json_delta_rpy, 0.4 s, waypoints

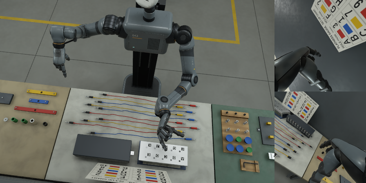R 336 -469 311, 0 0 -100, 100 0 0, 71, tips 17 -13 122, 29 105 124, 6 44 75, -13 40 67. L 721 199 389, 69 71 13, -66 69 -29, 71, tips 17 13 122, 29 -105 123, 6 -44 75, -13 -40 67. Base. Camera 965 22 1394, -44 -3 -90, -12 99 3

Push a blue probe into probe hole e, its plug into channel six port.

{"right": {"position": {"x": -0.1, "y": -0.2, "z": -0.4}, "thumb": {"thumb_x": 0.0, "thumb_y": 0.3, "thumb_z": 0.1}, "index": {"index_x": 0.1, "index_y": 0.1, "index_z": 0.0}, "middle": {"middle_x": 0.0, "middle_y": -0.2, "middle_z": 0.4}, "ring": {"ring_x": 0.1, "ring_y": 0.0, "ring_z": 0.3}}, "left": {"position": {"x": -52.7, "y": 122.2, "z": -157.5}, "rotation": {"roll": -29.4, "pitch": 19.2, "yaw": 19.5}, "thumb": {"thumb_x": -0.1, "thumb_y": -0.3, "thumb_z": 0.1}, "index": {"index_x": 0.1, "index_y": 0.0, "index_z": 0.0}, "middle": {"middle_x": 0.0, "middle_y": 0.3, "middle_z": 0.4}, "ring": {"ring_x": 0.1, "ring_y": 0.0, "ring_z": -0.1}}}
